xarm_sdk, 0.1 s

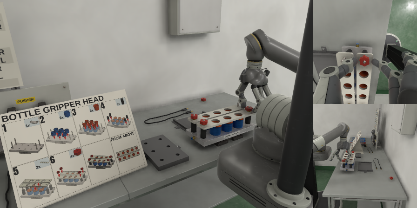R 339 -228 131, 0 0 -100, -100 8 0, 39, tips 0 -33 176, 30 108 169, 0 30 178, -30 110 169. Base. Camera -268 625 524, 80 -48 -36, -53 -85 -4
arm.set_servo_cartesian([339.1, -227.9, 131.2, -179.8, 0.1, -94.5])
arm.set_gripper_position(218)
arm.move_thumb(0.0, -32.8, 176.0)
arm.move_index(30.3, 107.8, 169.4)
arm.move_middle(0.0, 29.7, 178.4)
arm.move_ring(-30.3, 109.8, 168.9)
base.move(0.0, 0.0, 0.0)

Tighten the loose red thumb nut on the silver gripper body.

arm.set_servo_cartesian([339.0, -227.9, 131.1, -179.8, 0.1, -94.0])
arm.set_gripper_position(221)
arm.move_thumb(0.0, -32.4, 175.9)
arm.move_index(30.3, 122.1, 159.0)
arm.move_middle(0.0, 30.4, 178.4)
arm.move_ring(-30.3, 120.7, 160.6)
